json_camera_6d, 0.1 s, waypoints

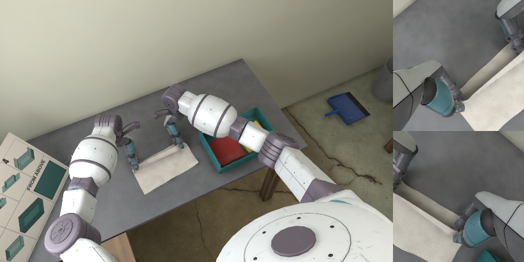R -75 58 1411, 33 90 30, -38 -16 91, 0, tips 20 47 154, 30 64 155, 5 61 155. L -260 143 1367, 32 90 29, 20 24 -95, 0, tips 21 -46 154, 30 -62 155, 6 -60 153. Base. Camera 2007, -4 -52 -85
{"right": {"position": [-0.075, 0.058, 1.411], "rotation": [-0.863, 0.414, -0.289, -0.382, -0.159, 0.911], "gripper": 0.000, "thumb": [0.020, 0.047, 0.154], "index": [0.030, 0.064, 0.155], "middle": [0.005, 0.061, 0.155]}, "left": {"position": [-0.260, 0.143, 1.367], "rotation": [0.928, -0.358, 0.101, 0.195, 0.238, -0.952], "gripper": 0.000, "thumb": [0.021, -0.046, 0.154], "index": [0.030, -0.062, 0.155], "middle": [0.006, -0.060, 0.153]}, "base": [0.000, 0.000, 0.000]}

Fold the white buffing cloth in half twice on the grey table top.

{"right": {"position": [-0.075, 0.057, 1.411], "rotation": [-0.866, 0.412, -0.285, -0.382, -0.175, 0.907], "gripper": 0.000, "thumb": [0.022, 0.051, 0.152], "index": [0.030, 0.067, 0.155], "middle": [0.006, 0.067, 0.154]}, "left": {"position": [-0.260, 0.143, 1.367], "rotation": [0.929, -0.357, 0.101, 0.198, 0.245, -0.949], "gripper": 0.000, "thumb": [0.022, -0.050, 0.152], "index": [0.030, -0.065, 0.155], "middle": [0.006, -0.067, 0.154]}, "base": [0.000, 0.000, 0.000]}
